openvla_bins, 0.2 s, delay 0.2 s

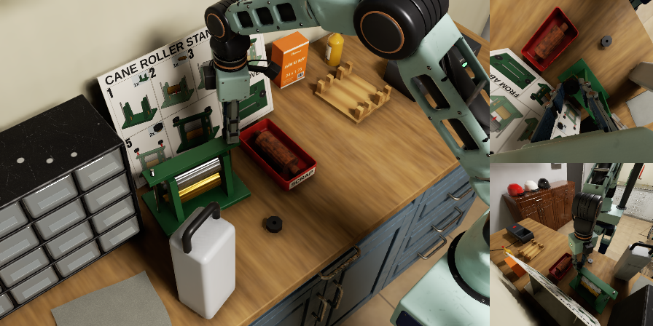R -30 -76 1185, -1 63 78, 17 77 -62, 34. Base. Camera 1876, 1 -63 -77

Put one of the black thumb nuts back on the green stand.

128 128 127 128 128 128 46 128 128 128
